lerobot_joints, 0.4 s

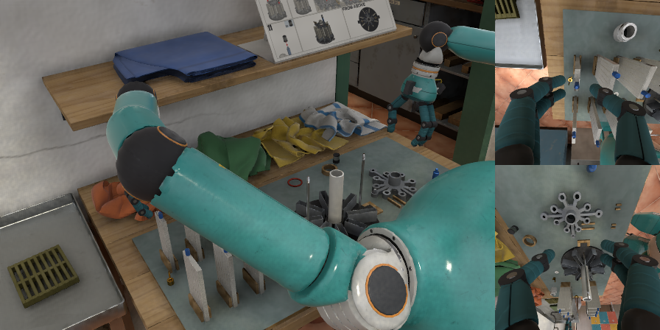R joints 98 94 -48 117 118 -90 -127, 428 -251 188, 0 26 -97, -100 0 0, 69, tips 0 -44 146, 12 42 147, -12 43 146. L joints -16 141 37 82 -50 79 -72, 522 367 184, 0 0 -100, 0 -100 0, 36, tips 0 27 145, 12 -26 147, -12 -26 147. Torso joints 379. Base. Camera -257 574 753, 74 -41 -53, -51 -86 -6
{"right_j1.pos": 98.4, "right_j2.pos": 93.6, "right_j3.pos": -48.3, "right_j4.pos": 116.8, "right_j5.pos": 117.6, "right_j6.pos": -90.2, "right_j7.pos": -127.4, "right_grip.pos": 55, "right_thumb_x.pos": 0.0, "right_thumb_y.pos": -43.5, "right_thumb_z.pos": 145.6, "right_index_x.pos": 11.5, "right_index_y.pos": 42.5, "right_index_z.pos": 146.7, "right_middle_x.pos": -11.5, "right_middle_y.pos": 42.8, "right_middle_z.pos": 146.4, "left_j1.pos": -16.1, "left_j2.pos": 140.6, "left_j3.pos": 37.4, "left_j4.pos": 82.1, "left_j5.pos": -50.0, "left_j6.pos": 79.5, "left_j7.pos": -71.8, "left_grip.pos": 28, "left_thumb_x.pos": 0.0, "left_thumb_y.pos": 27.2, "left_thumb_z.pos": 145.4, "left_index_x.pos": 11.5, "left_index_y.pos": -25.8, "left_index_z.pos": 146.9, "left_middle_x.pos": -11.5, "left_middle_y.pos": -25.8, "left_middle_z.pos": 146.9, "t1.pos": 379.5, "forward.pos": 0.0, "left.pos": 0.0, "turn_left.pos": 0.0}

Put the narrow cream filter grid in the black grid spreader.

{"right_j1.pos": 98.4, "right_j2.pos": 93.6, "right_j3.pos": -48.3, "right_j4.pos": 116.8, "right_j5.pos": 117.6, "right_j6.pos": -90.2, "right_j7.pos": -127.4, "right_grip.pos": 55, "right_thumb_x.pos": 0.0, "right_thumb_y.pos": -43.8, "right_thumb_z.pos": 145.6, "right_index_x.pos": 11.5, "right_index_y.pos": 43.1, "right_index_z.pos": 146.7, "right_middle_x.pos": -11.5, "right_middle_y.pos": 42.8, "right_middle_z.pos": 146.4, "left_j1.pos": -19.4, "left_j2.pos": 140.4, "left_j3.pos": 36.4, "left_j4.pos": 85.0, "left_j5.pos": -50.9, "left_j6.pos": 73.8, "left_j7.pos": -71.1, "left_grip.pos": 29, "left_thumb_x.pos": 0.0, "left_thumb_y.pos": 26.6, "left_thumb_z.pos": 145.0, "left_index_x.pos": 11.5, "left_index_y.pos": -26.2, "left_index_z.pos": 147.0, "left_middle_x.pos": -11.5, "left_middle_y.pos": -26.2, "left_middle_z.pos": 147.0, "t1.pos": 379.5, "forward.pos": 0.0, "left.pos": 0.0, "turn_left.pos": 0.0}
